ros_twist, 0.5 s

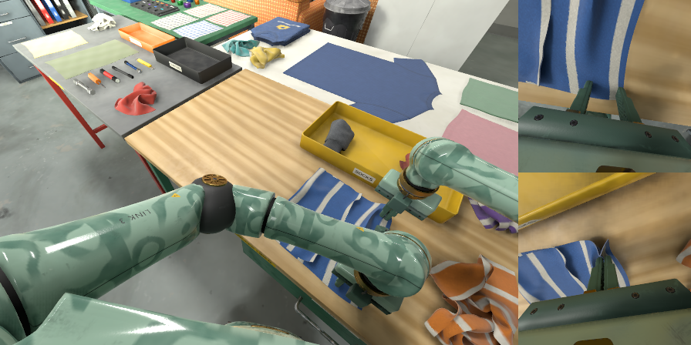R 445 -263 893, 0 0 -100, -59 -81 0, 2. L 256 -168 864, 0 -1 -100, -51 -86 1, 42. Base. Head 10 52. Camera 126 13 1406, 61 11 -79, 17 -99 0

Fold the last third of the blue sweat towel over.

right_twist: {linear: {x: 0.000, y: 0.000, z: 0.000}, angular: {x: 0.00, y: 0.00, z: 0.00}}
right_gripper: {position: 0.005}
left_twist: {linear: {x: 0.004, y: 0.005, z: 0.000}, angular: {x: 0.00, y: 0.01, z: 0.00}}
left_gripper: {position: 0.032}
cmd_vel: {linear: {x: 0.000, y: 0.000}, angular: {z: 0.000}}
head: {pan: 0.00, tilt: 0.00}
